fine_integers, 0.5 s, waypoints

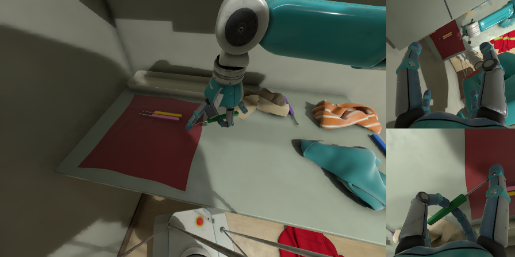R 377 -111 824, -1 0 -100, 98 22 -1, 9, tips 0 -11 111, 86 0 117, 0 11 111, -87 0 116. L 417 33 1360, 0 0 -100, 0 -100 0, 126, tips 0 73 123, 73 0 123, 0 -73 123, -73 0 123. Base. Head -8 52. Camera 151 -10 1090, 61 -9 -79, -14 -99 0
37734,-11109,82408,-19609,-24475,35,932,0,-1145,11103,8561,0,11665,0,1127,11102,-8689,0,11622,41727,3252,136003,-31407,7,63,12610,0,7272,12312,7280,0,12308,0,-7281,12308,-7280,0,12308,0,0,0,-1396,9084

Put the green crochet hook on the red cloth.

42690,2149,81390,-25030,-18923,67,0,0,-921,10968,8390,0,11776,0,713,10874,-8897,0,11517,41730,3270,135966,-31408,6,64,12610,0,7273,12311,7281,0,12308,0,-7280,12308,-7280,0,12308,1,1,-5,-1397,9080
